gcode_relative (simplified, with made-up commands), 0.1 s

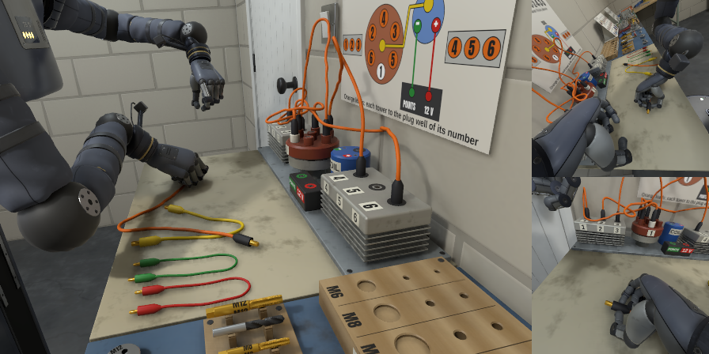R 347 123 -3, 19 46 -87, 95 -32 3, 5, tips 18 31 106, 19 58 108, 6 43 73, -10 40 66, -21 39 59. L 394 243 141, -17 -6 -98, -34 94 0, 15, tips 17 -26 106, 17 -69 107, 6 -43 74, -10 -40 66, -21 -39 60. Base. Camera 372 -721 321, 18 91 -37, 98 -21 -6

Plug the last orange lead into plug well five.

T1 G91 G1 X0.0 Y0.0 Z0.0 A0.0 B0.0 C0.0 S0.0
T1 M100 (thumb) 0.9 7.8 -5.5
T1 M100 (index) 2.1 -6.2 -5.6
T1 M100 (little) 1.0 0.0 -1.0
T2 G91 G1 X0.0 Y0.0 Z0.0 A0.0 B0.0 C0.0 S15.2
